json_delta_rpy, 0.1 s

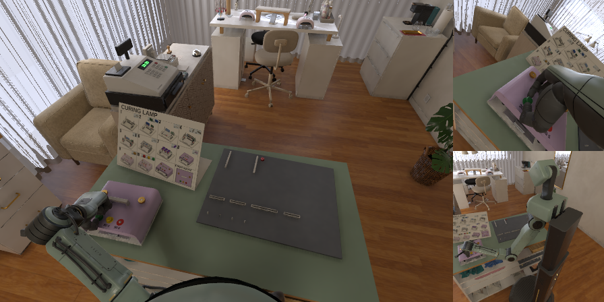R 552 368 92, 6 -2 -100, 99 -11 6, 7, tips 23 37 128, 24 71 130, 8 54 76, -13 52 67. Base. Camera 109 -13 816, 69 -11 -72, -16 -99 0

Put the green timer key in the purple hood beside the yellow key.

{"arm": {"position": {"x": 0.4, "y": -0.2, "z": 3.8}, "grip": 0.08, "thumb": {"thumb_x": -0.3, "thumb_y": -2.9, "thumb_z": 0.0}, "index": {"index_x": -0.5, "index_y": 2.5, "index_z": 0.0}}}
